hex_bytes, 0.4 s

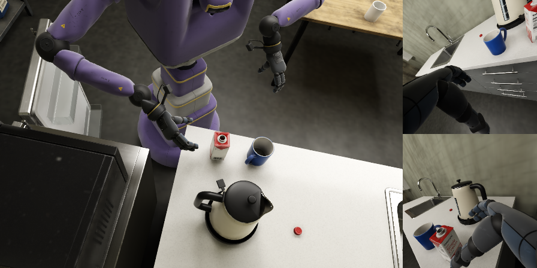R 49 852 444, 83 56 7, 11 -4 -99, 83, tips 17 -11 104, 26 92 107, 7 92 107. L 345 878 705, 0 100 0, -57 0 82, 83, tips 17 11 104, 26 -92 107, 7 -92 107. Camera 1919, 9 88 46, 100 -10 0

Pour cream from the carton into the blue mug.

644800A547809A58B80008008008008008008008008008007E6802827800800800000800800800800800800800800800
